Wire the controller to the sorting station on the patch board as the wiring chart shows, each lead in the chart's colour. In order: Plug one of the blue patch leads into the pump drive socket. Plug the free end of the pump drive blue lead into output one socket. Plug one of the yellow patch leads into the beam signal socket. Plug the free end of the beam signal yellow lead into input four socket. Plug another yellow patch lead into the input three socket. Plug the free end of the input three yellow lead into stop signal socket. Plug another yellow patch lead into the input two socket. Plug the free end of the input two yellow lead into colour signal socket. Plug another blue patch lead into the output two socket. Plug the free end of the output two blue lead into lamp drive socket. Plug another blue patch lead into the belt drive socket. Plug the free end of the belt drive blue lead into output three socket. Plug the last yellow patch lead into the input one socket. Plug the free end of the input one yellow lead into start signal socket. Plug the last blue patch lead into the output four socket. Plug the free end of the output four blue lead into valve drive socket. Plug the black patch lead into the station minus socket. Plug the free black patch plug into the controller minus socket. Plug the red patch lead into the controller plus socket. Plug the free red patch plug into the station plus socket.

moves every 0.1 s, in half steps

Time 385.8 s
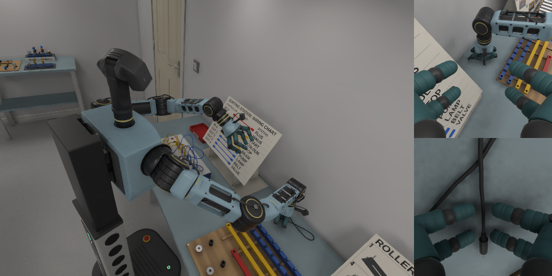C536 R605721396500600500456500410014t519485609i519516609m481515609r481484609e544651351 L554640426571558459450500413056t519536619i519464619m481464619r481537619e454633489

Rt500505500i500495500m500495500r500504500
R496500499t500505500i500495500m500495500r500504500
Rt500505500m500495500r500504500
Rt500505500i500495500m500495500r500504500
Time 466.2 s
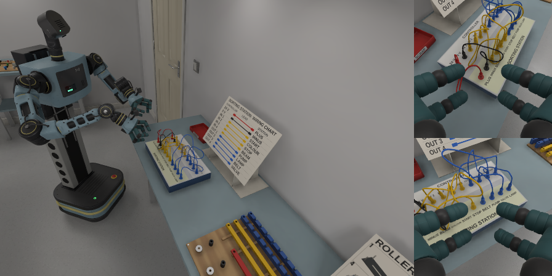C536 R442663463582557499499500400030t519476610i519523610m481522610r481477610e326651440 L427663519571557458449500414037t519527611i519474611m481474611r481526611e366677599

Rr500495501
R499500504t500498501m500503501e501494499 L499500504
hold
hold
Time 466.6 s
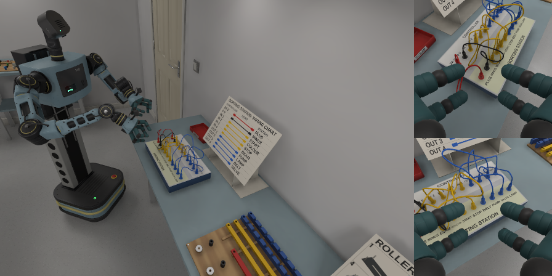C536 R442663463582557499499500400036t519473611i519526611m481526611r481474611e326650439 L428663519571557458449500414037t519527611i519474611m481474611r481526611e366677599

hold
hold
hold
hold
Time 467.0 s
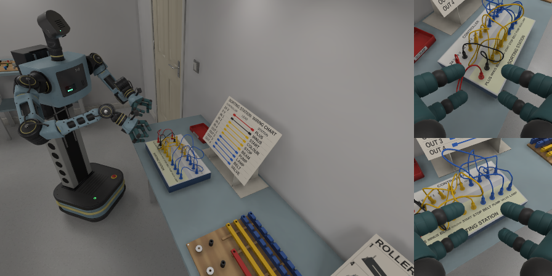C536 R442663463582557499499500400036t519473611i519526611m481526611r481474611e326650439 L428663519571557458449500414037t519527611i519474611m481474611r481526611e366677599

hold
hold
hold
hold
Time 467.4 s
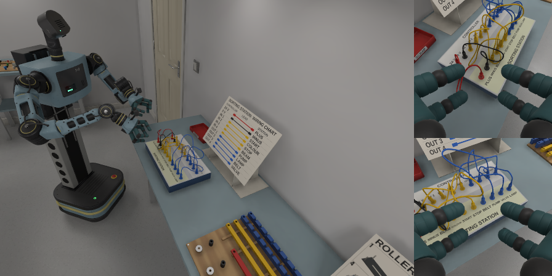C536 R442663463582557499499500400036t519473611i519526611m481526611r481474611e326650439 L428663519571557458449500414037t519527611i519474611m481474611r481526611e366677599

done
